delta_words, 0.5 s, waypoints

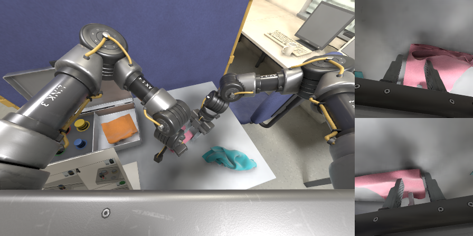R 59 579 291, -46 85 -26, 63 10 -77, 42. L -1 581 238, 12 97 21, -62 -10 78, 43. Base. Head 0 56. Camera 597, 0 83 56, 100 0 0

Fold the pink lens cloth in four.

R left 4 down 1 away 7 tipaway 1 tipleft 1 close 18 L left 6 down 3 away 8 tipaway 1 tipleft 1 close 22 B500500500
